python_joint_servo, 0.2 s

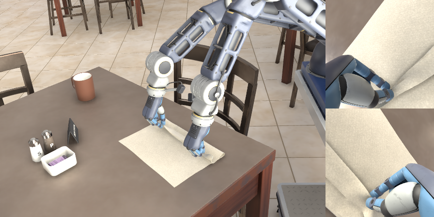R joints -2 67 31 62 -30 45 -12, 805 71 784, -28 -27 -92, 67 64 -39, 0, tips 12 32 104, 14 43 105, 5 37 54, -8 36 49. L joints -7 45 -23 110 27 18 10, 673 227 783, -28 -27 -92, -66 -64 39, 0, tips 12 -32 105, 14 -43 105, 5 -38 55, -8 -36 48. Torso joints 482. Camera 657 1148 1501, 11 -85 -52, -99 -8 -8
right.servo_j([-0.042, 1.161, 0.537, 1.086, -0.524, 0.788, -0.201])
right.gripper.move(0.000)
right.move_thumb(0.012, 0.032, 0.104)
right.move_index(0.014, 0.043, 0.105)
right.move_middle(0.005, 0.037, 0.054)
right.move_ring(-0.008, 0.036, 0.049)
left.servo_j([-0.118, 0.782, -0.401, 1.914, 0.470, 0.314, 0.182])
left.gripper.move(0.000)
left.move_thumb(0.012, -0.032, 0.105)
left.move_index(0.014, -0.043, 0.105)
left.move_middle(0.005, -0.038, 0.055)
left.move_ring(-0.008, -0.036, 0.048)
torso.move(0.482)

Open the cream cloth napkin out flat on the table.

right.servo_j([-0.041, 1.161, 0.538, 1.083, -0.524, 0.790, -0.204])
right.move_thumb(0.013, 0.038, 0.102)
right.move_index(0.015, 0.035, 0.102)
right.move_ring(-0.008, 0.035, 0.049)
left.servo_j([-0.122, 0.781, -0.404, 1.912, 0.469, 0.318, 0.185])
left.move_thumb(0.013, -0.039, 0.102)
left.move_index(0.015, -0.035, 0.102)
left.move_ring(-0.008, -0.035, 0.049)
